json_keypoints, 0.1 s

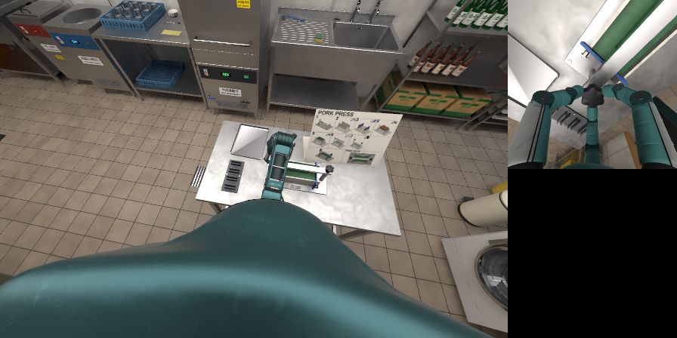R 556 -13 147, 1 1 -100, -98 -18 -1, 32, tips 0 -24 153, 22 13 152, -20 11 152. Base. Camera 94 11 865, 47 8 -88, 17 -99 0
{"arm": {"points": [555.5, -13.3, 267.0, 581.6, -7.8, 147.2, 530.7, -17.3, 146.8], "thumb": [0.0, -24.3, 152.6], "index": [22.1, 12.7, 152.1], "middle": [-19.7, 11.4, 152.5]}, "base": [0.0, 0.0, 0.000]}

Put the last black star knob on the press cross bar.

{"arm": {"points": [555.6, -12.6, 265.7, 582.4, -6.9, 145.8, 529.5, -16.8, 145.6], "thumb": [0.0, -26.3, 152.6], "index": [22.5, 13.4, 151.9], "middle": [-20.1, 12.0, 152.3]}, "base": [-0.1, 0.0, 0.000]}
